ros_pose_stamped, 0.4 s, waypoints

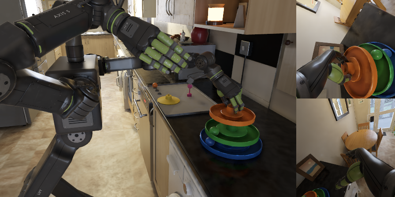R 294 -379 431, 79 6 -61, 8 -100 0, 96, tips 15 -12 123, 21 106 124, 4 106 125, -13 107 122, -28 104 102. L 625 -149 158, 44 7 -89, -20 98 -2, 36, tips 15 -20 124, 24 -71 125, 6 -71 125, -10 -43 56, -22 -42 51. Base. Camera 128 -881 528, 18 91 -37, 98 -20 -1
right_pose: {position: {x: 0.2940, y: -0.3794, z: 0.4312}, orientation: {x: -0.896, y: -0.038, z: -0.443, w: 0.016}}
right_gripper: {position: 0.0960}
right_thumb: {thumb_x: 0.0149, thumb_y: -0.0119, thumb_z: 0.1231}
right_index: {index_x: 0.0211, index_y: 0.1056, index_z: 0.1242}
right_middle: {middle_x: 0.0039, middle_y: 0.1062, middle_z: 0.1253}
right_ring: {ring_x: -0.0126, ring_y: 0.1067, ring_z: 0.1216}
right_little: {little_x: -0.0282, little_y: 0.1043, little_z: 0.1022}
left_pose: {position: {x: 0.6251, y: -0.1485, z: 0.1583}, orientation: {x: -0.098, y: 0.968, z: 0.013, w: 0.230}}
left_gripper: {position: 0.0364}
left_thumb: {thumb_x: 0.0152, thumb_y: -0.0200, thumb_z: 0.1242}
left_index: {index_x: 0.0239, index_y: -0.0713, index_z: 0.1252}
left_middle: {middle_x: 0.0063, middle_y: -0.0714, middle_z: 0.1253}
left_ring: {ring_x: -0.0101, ring_y: -0.0431, ring_z: 0.0559}
left_little: {little_x: -0.0220, little_y: -0.0419, little_z: 0.0508}
base: {forward: 0.0000, left: 0.0000, turn_left: 0.000}

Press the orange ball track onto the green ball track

right_pose: {position: {x: 0.2938, y: -0.3781, z: 0.4317}, orientation: {x: -0.895, y: -0.038, z: -0.444, w: 0.016}}
left_pose: {position: {x: 0.6245, y: -0.1614, z: 0.1539}, orientation: {x: -0.099, y: 0.967, z: 0.009, w: 0.234}}
left_gripper: {position: 0.0215}
left_thumb: {thumb_x: 0.0181, thumb_y: -0.0506, thumb_z: 0.1151}
left_index: {index_x: 0.0219, index_y: -0.0557, index_z: 0.1213}
left_middle: {middle_x: 0.0055, middle_y: -0.0569, middle_z: 0.1199}
left_ring: {ring_x: -0.0102, ring_y: -0.0433, ring_z: 0.0558}
left_little: {little_x: -0.0214, little_y: -0.0415, little_z: 0.0511}
base: {forward: -0.0001, left: 0.0000, turn_left: 0.000}
